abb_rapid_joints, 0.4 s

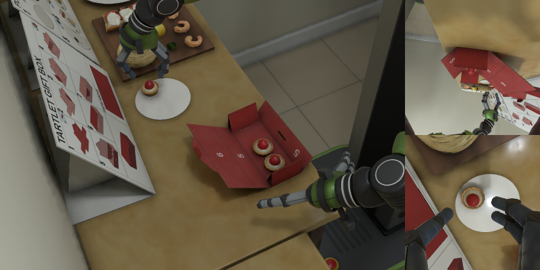R joints 10 -4 87 -8 -43 -167, 488 -303 76, 0 0 -100, -95 32 0, 53, tips 0 -36 146, 12 35 146, -12 35 146. L joints 29 -22 93 61 -63 144, 327 163 90, -2 -72 -70, 100 1 -4, 126, tips 0 103 127, 12 -102 129, -12 -101 129. Torso joints 816. Base. Camera 723 640 1014, -23 -58 -78, -90 44 -7
T_ROB_R: MoveAbsJ [9.8,-4.1,86.8,-8.4,-43.5,-167.1], vmax, fine, tool0;
T_ROB_R: g_MoveTo 53.5;
T_ROB_R: Set_thumb [0.0,-36.0,145.5];
T_ROB_R: Set_index [11.5,34.6,146.5];
T_ROB_R: Set_middle [-11.5,34.5,146.5];
T_ROB_L: MoveAbsJ [29.4,-21.9,92.8,60.9,-63.4,143.8], vmax, fine, tool0;
T_ROB_L: g_MoveTo 126.1;
T_ROB_L: Set_thumb [0.0,103.1,126.7];
T_ROB_L: Set_index [11.5,-102.2,128.6];
T_ROB_L: Set_middle [-11.5,-101.3,129.2];
Set_torso [815.8];
Set_base [0.0,0.0,0.0];

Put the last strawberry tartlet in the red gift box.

T_ROB_R: MoveAbsJ [9.9,-1.4,75.4,-10.1,-34.8,-165.0], vmax, fine, tool0;
T_ROB_R: g_MoveTo 68.4;
T_ROB_R: Set_thumb [0.0,-43.4,145.5];
T_ROB_R: Set_index [11.5,42.2,146.5];
T_ROB_R: Set_middle [-11.5,42.1,146.5];
T_ROB_L: Set_index [11.5,-102.5,128.4];
T_ROB_L: Set_middle [-11.5,-102.5,128.2];
